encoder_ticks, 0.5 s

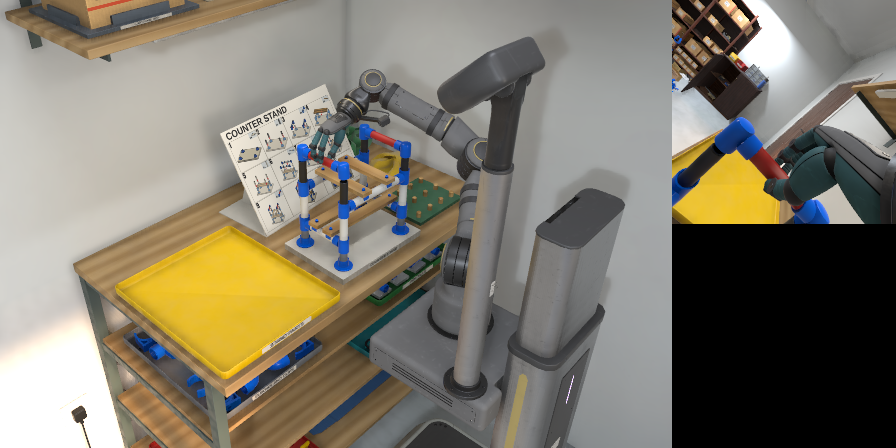R joints 67 65 107 77 -11 83 -61, 457 32 300, 2 42 -91, 6 90 42, 15, tips 13 23 104, 18 49 106, 3 50 105. Torso joints 461. Base. Camera -541 1062 1097, 56 -60 -57, -73 -68 0
2815,2785,3267,2927,1920,2988,1352,15,13,23,104,18,49,106,3,50,105,461,0,0,2048

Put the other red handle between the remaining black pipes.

2815,2788,3265,2924,1921,3002,1349,0,14,40,98,17,38,101,3,46,104,461,0,0,2048
